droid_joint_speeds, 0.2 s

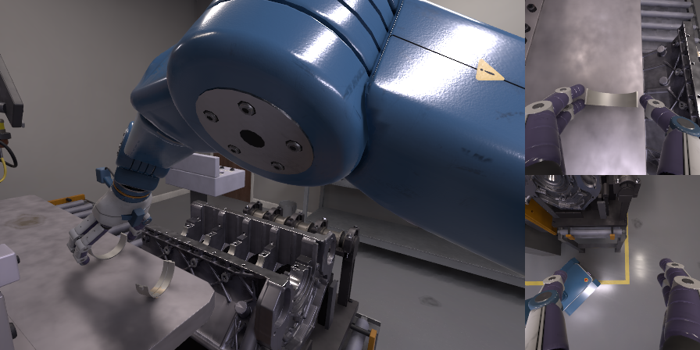R joints 170 20 113 0 -39 36, 538 -233 568, 32 30 -90, 73 -68 3, 126, tips 0 -75 146, 12 74 147, -12 74 147. L joints 150 60 68 -74 -41 128, 578 726 475, 40 41 -82, 71 -71 -1, 77, tips 0 48 146, 12 -47 147, -12 -47 147. Torso joints 845. Camera 62 549 730, 95 -22 -23, -21 -98 5

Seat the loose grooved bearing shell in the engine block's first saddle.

[0.02, 0.01, 0.01, -0.02, 0.00, 0.01, 0.00, 0.000, 0.000, 0.000, 0.000, 0.000, 0.000, 0.000, 0.000, 0.000, 0.54, 0.10, 0.23, -0.27, -0.46, 0.09, 0.29, 0.000, 0.026, 0.000, 0.000, -0.025, 0.000, 0.000, -0.026, 0.000, 0.000]
